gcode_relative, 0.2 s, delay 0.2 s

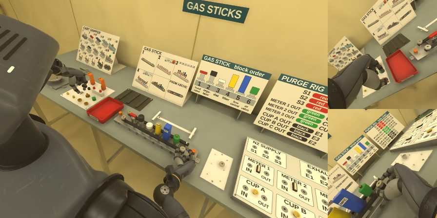R 458 -179 903, 81 56 -19, 57 -82 2, 17, tips 15 24 124, 15 69 125, 7 43 70, -10 41 61, -22 40 55. L 400 390 1034, 0 0 -100, -100 -1 0, 8, tips 15 -30 124, 15 -64 125, 6 -43 74, -10 -40 66, -22 -39 59. Base. Camera 32 -277 1520, 67 34 -66, 52 -85 8

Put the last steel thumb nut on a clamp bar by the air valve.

T1 G91 G1 X1.2 Y-3.9 Z21.4 A-1.7 B1.1 C1.0 S19.1
T1 M100 (thumb) -0.2 -1.2 0.0
T1 M100 (index) 0.1 2.3 0.1
T1 M100 (middle) 0.3 0.8 1.3
